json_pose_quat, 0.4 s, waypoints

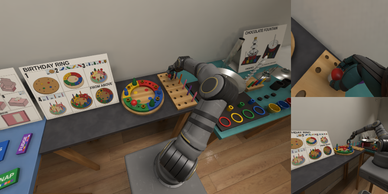R 575 -248 50, 1 0 -100, 98 -18 1, 31, tips 13 17 104, 18 61 105, 3 61 105. Base. Camera 12 133 616, 60 -20 -78, -32 -95 0
{"arm": {"position": [0.575, -0.248, 0.050], "rotation": [0.002, 0.767, 0.641, 0.002], "gripper": 0.031, "thumb": [0.013, 0.017, 0.104], "index": [0.018, 0.061, 0.105], "middle": [0.003, 0.061, 0.105]}, "base": [0.000, 0.000, 0.000]}

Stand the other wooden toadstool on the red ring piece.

{"arm": {"position": [0.575, -0.248, 0.070], "gripper": 0.012, "thumb": [0.014, 0.027, 0.102], "index": [0.018, 0.053, 0.104], "middle": [0.003, 0.057, 0.104]}, "base": [0.000, -0.001, 0.000]}
